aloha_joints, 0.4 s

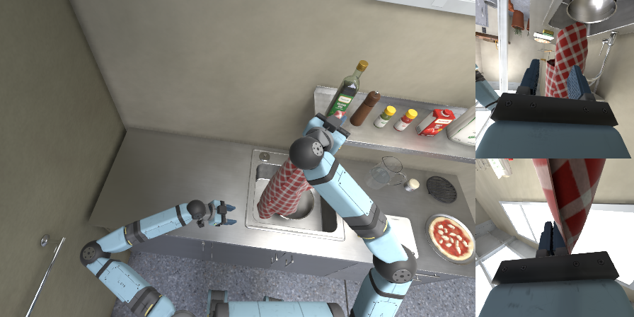R joints 147 0 -95 52 -125 103 -118, 579 -66 1735, 80 -58 -16, 59 81 0, 2. L joints 86 64 -76 126 114 -44 -23, 481 171 1168, 17 -83 -53, 98 20 0, 50. Torso joints 286. Camera 91 201 2255, 53 -2 -85, 11 -99 9
[1.495, 1.119, -1.320, 2.203, 1.996, -0.775, -0.402, 0.53, 2.570, 0.004, -1.652, 0.910, -2.179, 1.796, -2.060, 0.02, 0.286]

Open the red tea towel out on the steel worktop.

[1.495, 1.119, -1.320, 2.203, 1.996, -0.775, -0.402, 0.53, 2.571, 0.003, -1.652, 0.909, -2.180, 1.796, -2.060, 0.00, 0.286]
